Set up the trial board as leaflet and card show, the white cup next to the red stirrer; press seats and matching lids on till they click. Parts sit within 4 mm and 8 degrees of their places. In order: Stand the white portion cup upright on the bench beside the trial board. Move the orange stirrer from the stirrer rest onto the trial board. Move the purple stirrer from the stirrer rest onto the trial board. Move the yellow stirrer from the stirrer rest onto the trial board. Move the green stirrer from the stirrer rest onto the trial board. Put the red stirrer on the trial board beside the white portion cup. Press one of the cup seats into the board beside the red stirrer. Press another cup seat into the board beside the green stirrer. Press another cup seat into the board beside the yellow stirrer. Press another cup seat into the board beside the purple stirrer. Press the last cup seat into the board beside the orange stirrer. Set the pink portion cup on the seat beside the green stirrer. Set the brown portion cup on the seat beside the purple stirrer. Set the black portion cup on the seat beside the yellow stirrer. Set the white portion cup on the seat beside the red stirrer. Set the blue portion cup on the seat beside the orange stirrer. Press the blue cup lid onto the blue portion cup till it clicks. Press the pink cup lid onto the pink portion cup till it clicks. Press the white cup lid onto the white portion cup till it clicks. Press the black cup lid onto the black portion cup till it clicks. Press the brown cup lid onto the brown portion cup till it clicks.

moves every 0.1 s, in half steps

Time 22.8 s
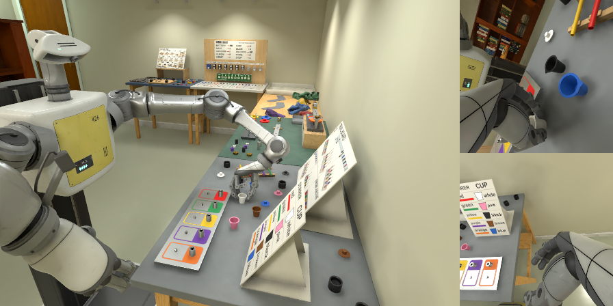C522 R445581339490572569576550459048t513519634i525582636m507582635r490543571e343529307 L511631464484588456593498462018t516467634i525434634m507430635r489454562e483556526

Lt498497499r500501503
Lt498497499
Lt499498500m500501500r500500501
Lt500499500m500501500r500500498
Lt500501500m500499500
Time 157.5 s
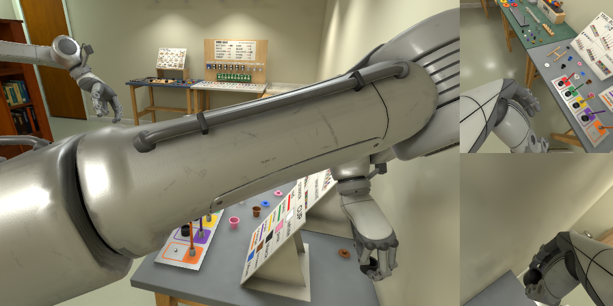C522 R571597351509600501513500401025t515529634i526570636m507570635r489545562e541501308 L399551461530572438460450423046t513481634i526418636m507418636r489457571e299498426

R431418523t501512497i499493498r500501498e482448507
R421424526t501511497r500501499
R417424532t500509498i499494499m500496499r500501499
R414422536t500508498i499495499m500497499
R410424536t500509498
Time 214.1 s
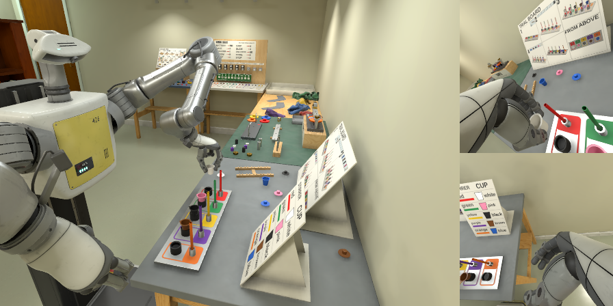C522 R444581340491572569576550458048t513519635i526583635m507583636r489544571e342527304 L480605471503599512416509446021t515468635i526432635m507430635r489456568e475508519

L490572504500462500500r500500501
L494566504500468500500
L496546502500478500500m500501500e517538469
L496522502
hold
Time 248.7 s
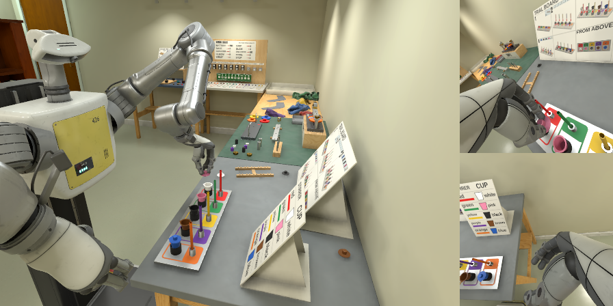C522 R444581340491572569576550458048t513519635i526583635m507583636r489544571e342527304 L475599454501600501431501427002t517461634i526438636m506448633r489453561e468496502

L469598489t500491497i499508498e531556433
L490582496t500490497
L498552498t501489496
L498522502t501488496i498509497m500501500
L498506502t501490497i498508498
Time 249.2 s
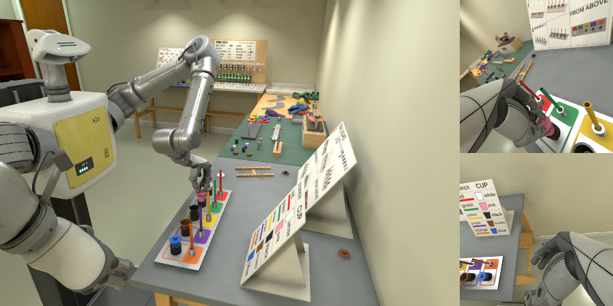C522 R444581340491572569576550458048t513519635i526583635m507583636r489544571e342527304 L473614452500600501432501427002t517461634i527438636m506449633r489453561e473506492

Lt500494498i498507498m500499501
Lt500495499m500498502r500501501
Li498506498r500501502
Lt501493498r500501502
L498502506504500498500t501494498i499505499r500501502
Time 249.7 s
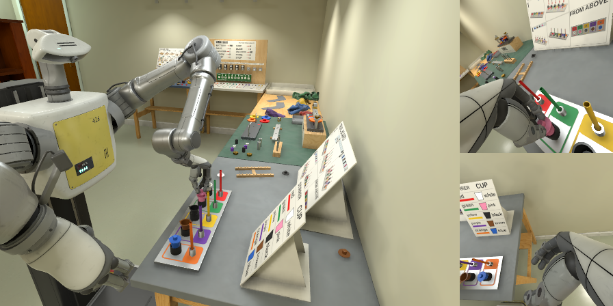C522 R444581340491572569576550458048t513519635i526583635m507583636r489544571e342527304 L473614452500600501432501427003t516462635i526438636m506448634r489455562e473506492

L496508508508500494500m500500499
L496508506508500494500
hold
hold
hold
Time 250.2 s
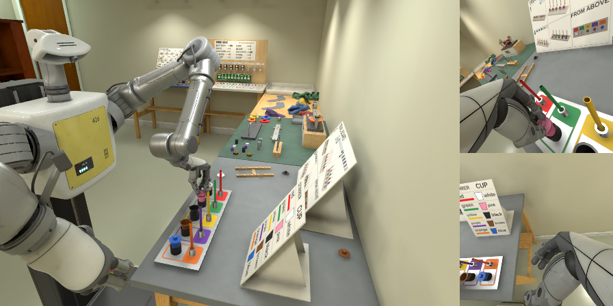C522 R444581340491572569576550458048t513519635i526583635m507583636r489544571e342527304 L473616453503600505432506427003t516462634i527439637m506448633r489455563e473507488

L498504506
L498508506
L498510504
L498508504
L500510504
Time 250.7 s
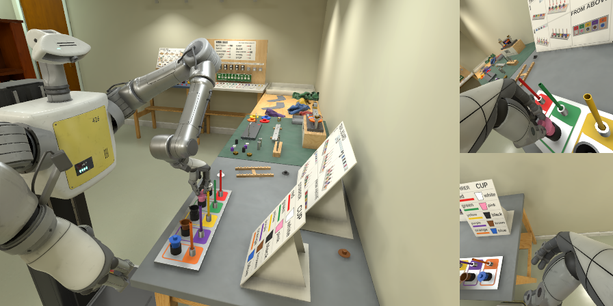C522 R444581340491572569576550458048t513519635i526583635m507583636r489544571e342527304 L473617454503600505432506427003t516463634i527439637m506448633r489455563e474508487

L500512504t501492498i498505498
L500512504t501490497r500499500
Lt501489497i498506497m500501500r500499499
L500504504t501488497i499507498r500499498
L500500504t501487496i499508497
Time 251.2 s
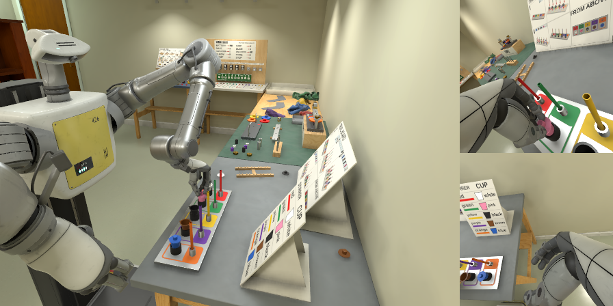C522 R444581340491572569576550458048t513519635i526583635m507583636r489544571e343527304 L473618454503600505432506427003t516463635i526439636m506448633r489454562e474509487

L498494504t501487496m500501499r500499498
L498492504t501487496
Lt501487496
Lt501489497i498507498m500500501
Lt501492498i498505499m500498502
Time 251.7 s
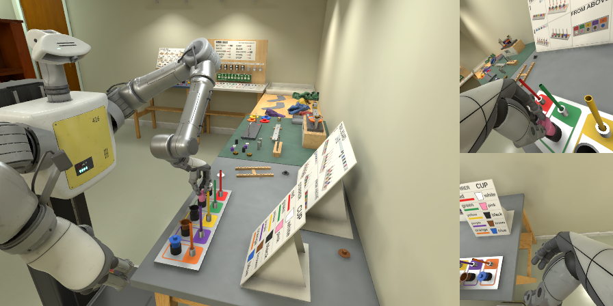C522 R444581340491572569576550458048t513519635i526583635m507583636r489544571e342527304 L473617454503600505432506427002t516462635i527439636m506449633r489453561e474508488

L500498502t501494498r500501501
Lt501493498i498506498m500499500r500501502
Lt501492497m500500499
Lt501493498
Lt501492498
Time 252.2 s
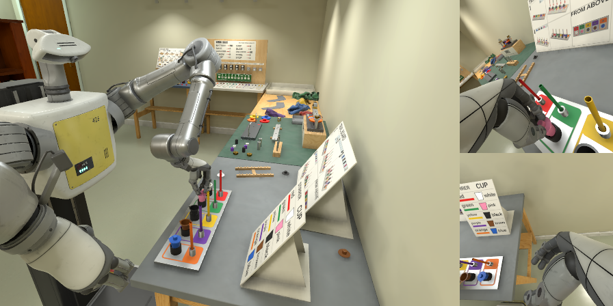C522 R444581340491572569576550458048t513519635i526583635m507583636r489544571e342527304 L474617454503600505432506427003t516463634i526439636m506448633r489454562e474508488

L498500502500500498500t501491498r500500499
L498504500502494496500t501491498
L498506500502492496500t501491497
Lt501490497m500501500
Lt501490497i498506498r500499499
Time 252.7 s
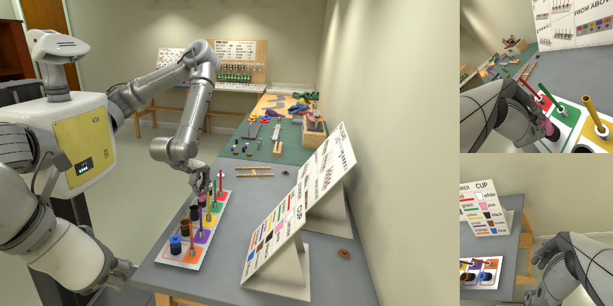C522 R444581339491572569576550458048t513519635i526583635m507583636r489544571e342527304 L473618453505600506434508425002t516463635i526439636m506449633r489454561e474509486

Lt501489497i498507498
Lt501487496i498507497
Lt501487496i499508497
Lt501493498i499504499
Lt500501500i500500501
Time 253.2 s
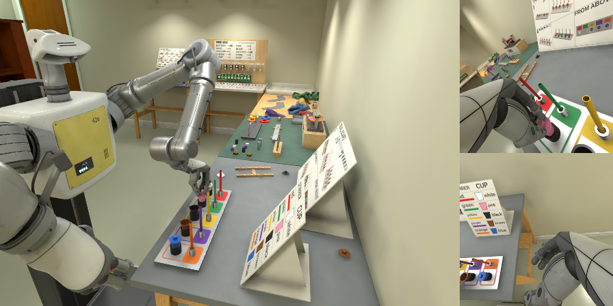C522 R444581340491572569576550458048t513519635i526583635m507583636r489544571e342527304 L473618453504600506434508425003t516463635i526439636m506449633r489453561e474509486

Li499499500m500499500
Lt500501500i500499500
Lt500501500i500498499m500498500
Lt500502500i500498500m500497501
L498500502t499505500i500495500m500493501r500500501
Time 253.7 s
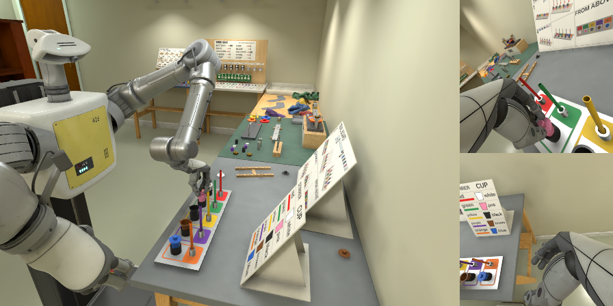C522 R444581340491572569576550458048t513519635i526583635m507583636r489544571e342527304 L474618454505600506434508425006t516465635i526437636m506447633r489453561e474509486

Lt499509500i500492500m500486502r500502505
Lt498511499i500492499m501484501r500503507
Lt499508499m501488501r500503507
Lt500501500r500501505
Lt500497500r500500503
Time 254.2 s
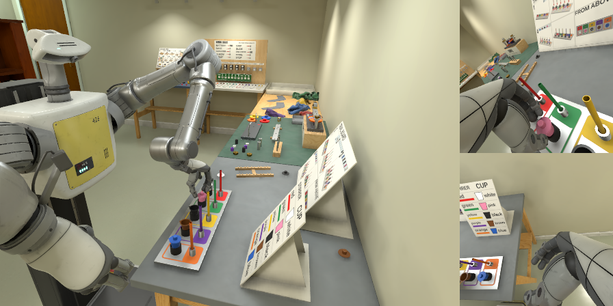C522 R444581340491572569576550458048t513519635i526583635m507583636r489544571e342527304 L473618454505600506434508425030t514475634i526428635m507429635r489457569e474509486

L500488508t501495500r500500502
L503468520
L510456548498500500500m500499500r500500501
L518458581498500502500e490460595
L523472605498502502500e491468613
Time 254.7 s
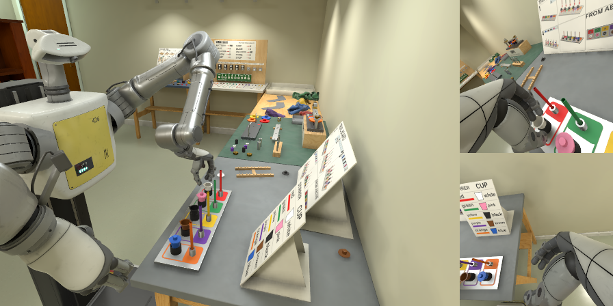C522 R444581340491572569576550458048t513519635i526583635m507583636r489544571e342527304 L476610465504600505434506425026t515471634i526428635m507428635r489457571e472503498

L525486611498502502500e489480619
L525496613498502502500e487492621
L527502615498502502500e481500623
L529506615498502502500e476508627
L531514613e476532639
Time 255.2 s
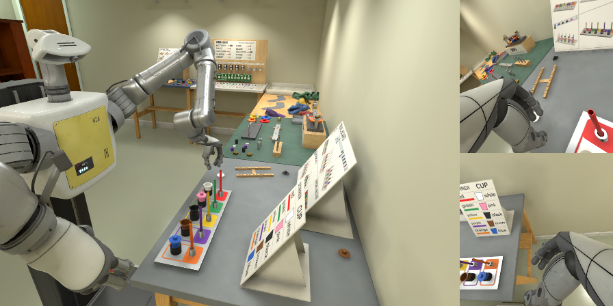C522 R444581340491572569576550458048t513519635i526583635m507583636r489544571e342527304 L483610493501600502432502427026t515471634i526428635m507428635r489457571e467500531

L531528607500502502500e478558637
L531548601500502502500e479568619
L526556581498502500500e486562581
L516550555e493554556
L509532530e499540532
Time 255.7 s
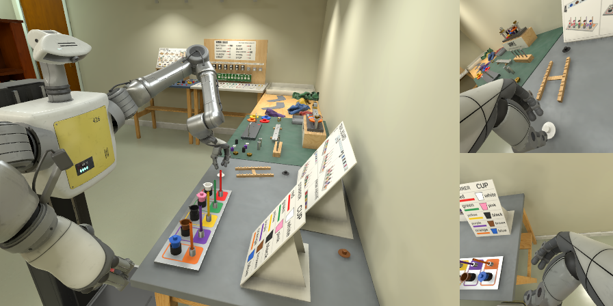C522 R444581340491572569576550458048t513519635i526583635m507583636r489544571e342527304 L490622514500600501431500428026t515471634i526428635m507428635r489457571e462515558

L503514512
L500502504500500500500
hold
hold
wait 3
L498500498
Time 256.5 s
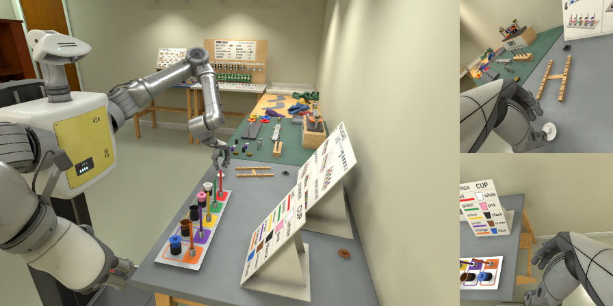C522 R444581340491572569576550458048t513519635i526583635m507583636r489544571e342527304 L490623514500600501431500428026t515471634i526428635m507428635r489457571e462517560

hold
hold
L500498502
hold
L498502502i500501500m500501500
L496518500m500500501
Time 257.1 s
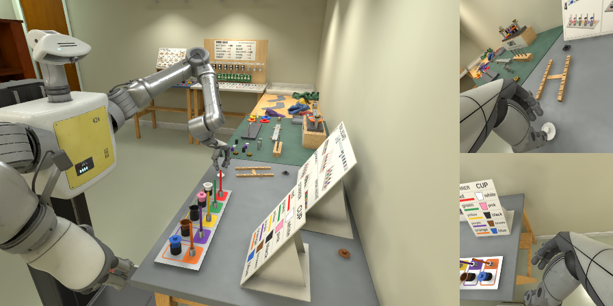C522 R444581340491572569576550458048t513519635i526583635m507583636r489544571e342527304 L490624514500600501431500428026t515471634i526428635m507429635r489457571e462517560

L494532500500498498500t500496500i499502500m500501500r500500499
L496534500t500500501i500501500m500501500r499500500
L496528502t500498500i500502500m500502500r500500501
L498516502t500497500i500502500m500503500r501500500
Lt500498500i500501500m500501500r501500500
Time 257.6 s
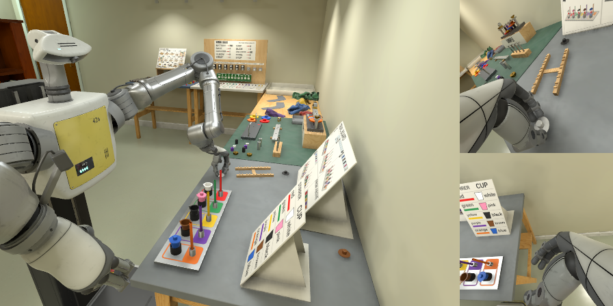C522 R444581340491572569576550458048t513519635i526583635m507583636r489544571e342527304 L490631514500600501432501427020t516468634i525431635m507431635r490457571e466522557

Lt500497500i500501500m500501500
Lt500501500r499500500
hold
Lt500499500i500502500m500502500
Lt501496500i500505500m500505500
Lm500505500
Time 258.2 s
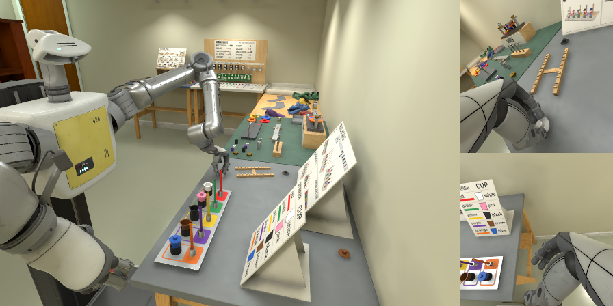C522 R444581340491572569576550458048t513519635i526583635m507583636r489544571e342527304 L490630514500600501432501427014t516465634i526435635m507435635r489457571e466522557

Lt501496500i500505500m500505500
Lt501496500i500505500m500505500
Li500505500m500505500
Lt500501500i500505500m500505500
Lt500499500i500501500m500501500
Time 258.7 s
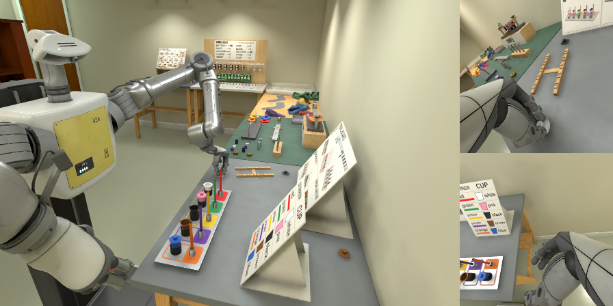C522 R444581340491572569576550458048t513519635i526583635m507583636r489544571e342527304 L490630514501600501432501427007t516464635i526441636m507441636r489457571e466522557

Lt501493498i499502499m500502499r500500499
Lt501487497i499502499m500502498r500500497
Lt501486496i499505498m499504497
L498494500t501488496m499505497r500500497
L496476496t501489496i499507497m499507497r500500497
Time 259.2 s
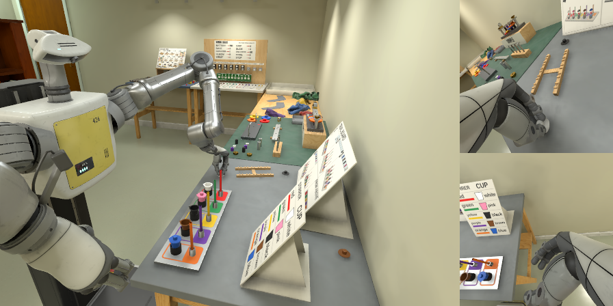C522 R444581340491572569576550458048t513519635i526583635m507583636r489544571e342527304 L489630514500600501432501427003t517460634i526440636m506441635r489457568e466522557

L493452484t501489496m500506498r500500497
L488434462t501489497m500505499r500499497
L483428441t501489497i498507498m500504499r500499497e504456462
L481434427t501489497r500499497e515460443
L478448421t501489497m500504498r500499497e523468431
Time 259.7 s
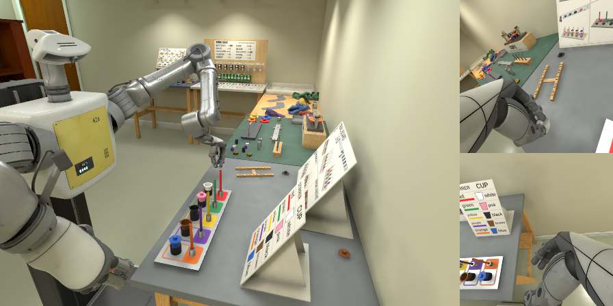C522 R444581340491572569576550458048t513519635i526583635m507583636r489544571e342527304 L486614501501600501432501427003t517460634i526440636m506442635r489455563e466513551

L474472413500502502500t501489496e534482412
L470494405t501489496r500499498e543494394
L468510401t501489496r500499499e545508384
L472516407t500489496r500499499e539516390
L479514427t500489496e526516415
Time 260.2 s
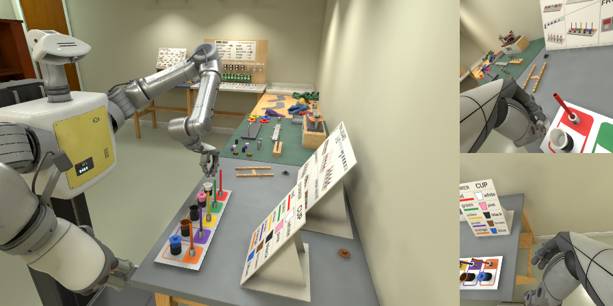C522 R444581339491572569576550458048t513519635i526583635m507583636r489544571e342527304 L479614476500600502431501427003t517460634i526440636m507442635r489454560e475512525

L486508451t500489496
L493504478t500489497m500503498
L498500494t500489497
Lt500489496
Lt500489497
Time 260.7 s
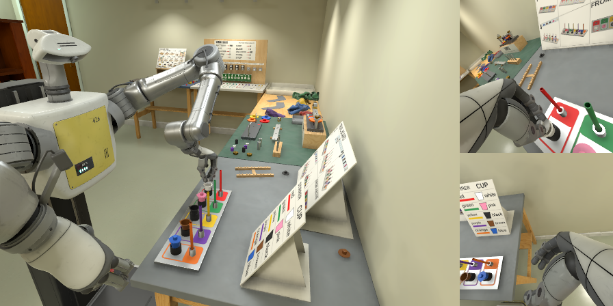C522 R444581340491572569576550458048t513519635i526583635m507583636r489544571e342527304 L478615472500600501431501427003t517460634i526440636m507442635r489454560e477513517

L498500502t500489497i498508497
L496506502498500494500t500489497
L496510504496500490500t500489497
Lt500489496
L498502504t500489496
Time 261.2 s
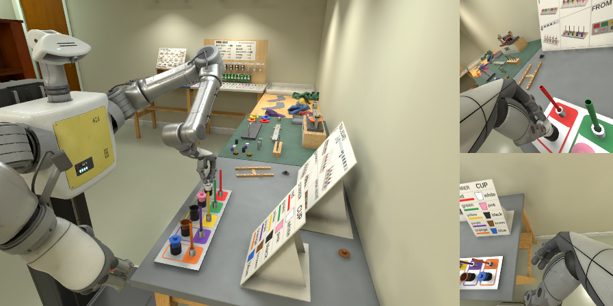C522 R444581340491572569576550458048t513519635i526583635m507583636r489544571e342527304 L478616472504600499431502427003t517460634i526441636m507442635r489454560e478514516

Lt500489496
Lt500489497
Lt500489497m500503499
Lt500489497
Lt500489496
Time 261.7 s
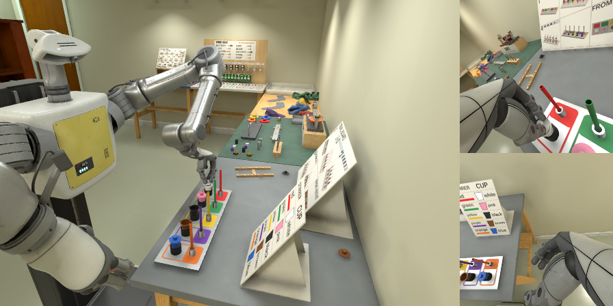C522 R444581340491572569576550458048t513519635i526583635m507583636r489544571e342527304 L478616472504600499431502427003t517460634i526441636m507442635r489454560e478514516

L498500504t500489496
Lt500489496
Lt500489497
Lt500489497
Lt500489497
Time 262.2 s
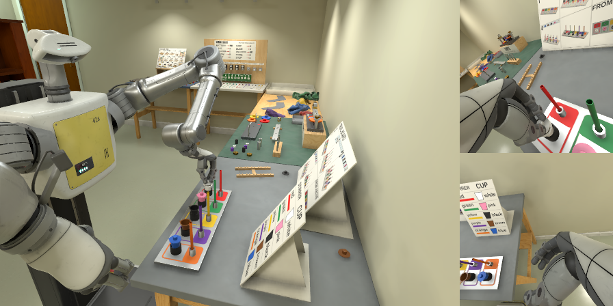C522 R444581340491572569576550458048t513519635i526583635m507583636r489544571e342527304 L478616472504600499431502427003t517460634i526441636m507442635r489454560e478514516

L498500502502500498500t500489496
L498504502504500498500t500489496
L498506502t500489496
L498506502t500489497
L498508502t500489497
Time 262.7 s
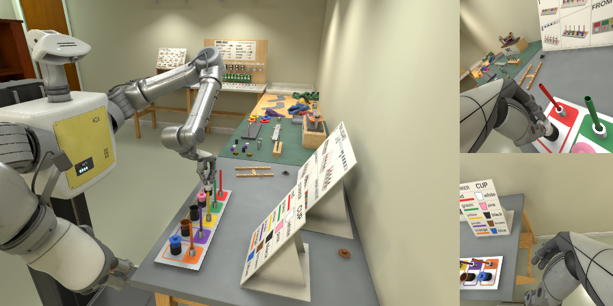C522 R444581340491572569576550458048t513519635i526583635m507583636r489544571e342527304 L478617472505600501431504427003t517460634i526441636m507442635r489454560e478515514

L498512504t500489497
L498514504t500489496
Lt500489496
L500508506t500489496
L502502506t500489497
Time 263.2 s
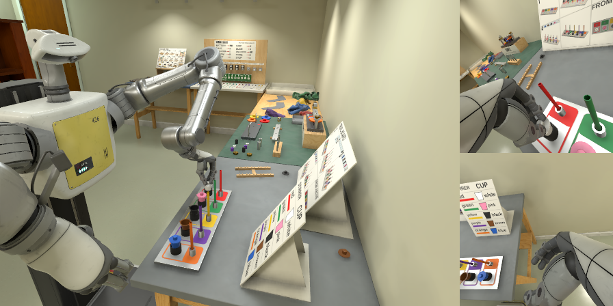C522 R444581340491572569576550458048t513519635i526583635m507583636r489544571e343527304 L478618472505600501431504427003t517461634i526441636m507442635r489454560e479515514

L502498506t500489497
L500494504t500489497
L498494504t500488496m500502499
Lt500488496
Lt500488496
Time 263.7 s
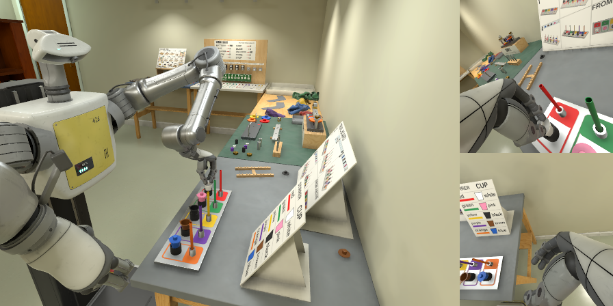C522 R444581340491572569576550458048t513519635i526583635m507583636r489544571e342527304 L478617472505600501431504428003t517461634i526441636m507442635r489454560e478515515

Lt500488496
Lt500488496i497508497
L498500502500494500500t500488496
L498504500500486500500t500488496
L500506498500486500500t500489496
L500504500500492500500t500489496m500502499
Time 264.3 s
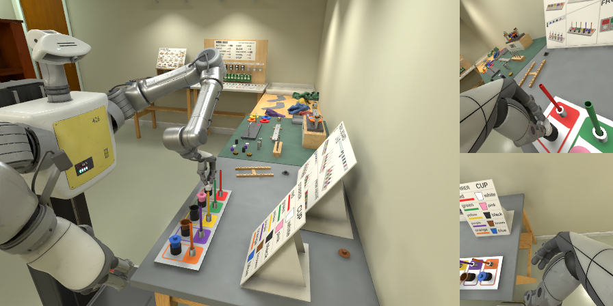C522 R444581340491572569576550458048t513519635i526583635m507583636r489544571e342527304 L478618472505600501436504423003t517461634i525440636m507442635r489454560e479516514

Lt500489497
L498500502t499489497
Lt499489497
Lt500495499i499504499m500501500
Lt500501500i499500500m500501500
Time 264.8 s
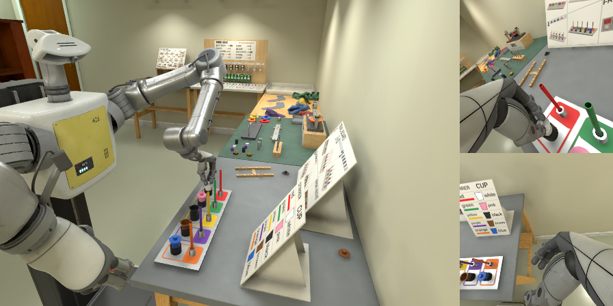C522 R444581340491572569576550458048t513519635i526583635m507583636r489544571e342527304 L478618472505600501438504422004t517461634i526440636m507442635r489454560e479516514

Li500499500m500499500
Lt500501500
Lt500501500i500499500m500498500
Lt500502500i500499500m500498500
Lt499506499i500494499m500493500r500501501
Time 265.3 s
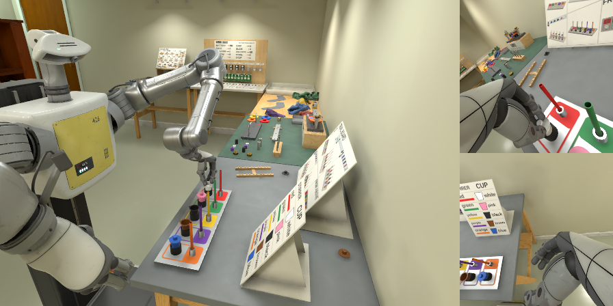C522 R444581340491572569576550458048t513519635i526583635m507583636r489544571e342527304 L478618472505600501437504422008t516463634i526438636m507440635r489454560e479516514

Lt499509500i500489499m500487500r500502505
Li500487499m500487500r500501506
Lt499504500i500494500m500494500r500501506
Li500500501r500501506
Li500503500
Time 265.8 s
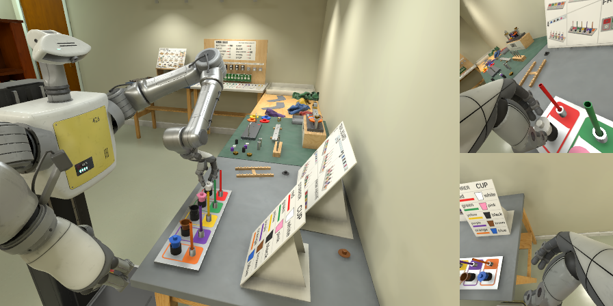C522 R444581340491572569576550458048t513519635i526583635m507583636r489544571e342527304 L478618472505600501437504422027t515471634i526427636m507428635r489456569e479516513

L506488506i500502500r500501503
L519470511
L539456526498500502500t500499500
L562454541498502502500e473468575
L580456550
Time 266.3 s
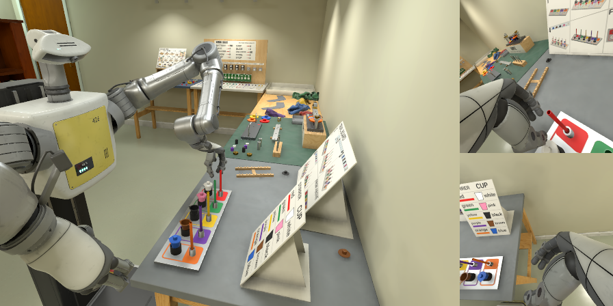C522 R444581340491572569576550458048t513519635i526583635m507583636r489544571e342527304 L486611476504600501437503422026t515470634i526428635m507428635r489457571e475511524

L588458550500502500500
L590462550500502500500
L588468554500502500500
L587474558500502500500
L589480560500502500500
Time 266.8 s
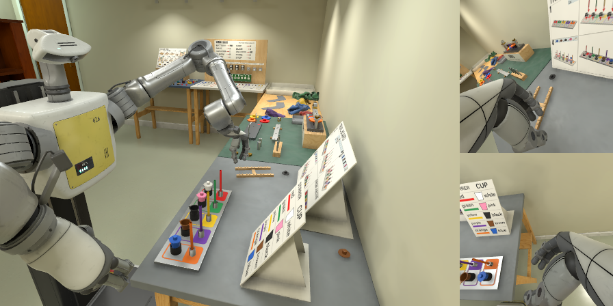C522 R444581340491572569576550458048t513519635i526583635m507583636r489544571e342527304 L511601491502600500435501424025t515470634i526428635m507428635r489457571e469509541

L593488558
L594494554500504498500e497514518
L594504550
L590516548500502500500
L586532548500502500500
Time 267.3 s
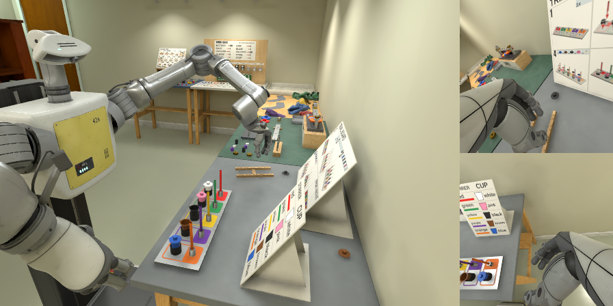C522 R444581340491572569576550458048t513519635i526583635m507583636r489544571e342527304 L535602504500600501434501425025t515470634i526428635m507428635r489457571e468514547

L582544546
L580552544500502498500
L578558543500502498500
L576562539500504498500
L572562539
